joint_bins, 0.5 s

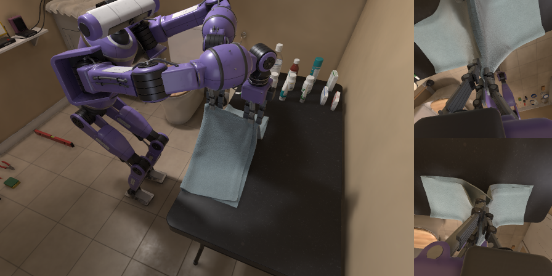R joints 138 49 -91 67 -72 90 -125, 717 -52 240, 1 0 -100, -15 -99 0, 0. L joints 142 53 -88 101 111 -86 68, 551 -26 238, 0 0 -100, -15 -99 0, 5. Torso joints 304. Camera 811 -735 833, -26 64 -72, 93 38 0

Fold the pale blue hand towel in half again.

155 149 133 145 142 150 196 0 147 143 149 123 147 91 60 0 128
